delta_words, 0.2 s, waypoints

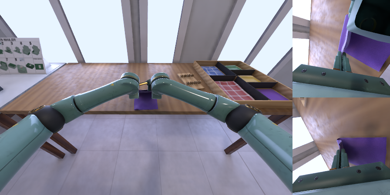R 49 373 479, -5 70 71, -3 71 -70, 2. L -60 372 480, 3 70 71, 4 71 -70, 2. Base. Head 0 42. Camera 449, 0 67 74, 100 0 0

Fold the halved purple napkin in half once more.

R down 7 near 14 tipaway 1 close 2 L down 8 near 15 tipaway 1 ccw 1 close 2 B500500500 E501500
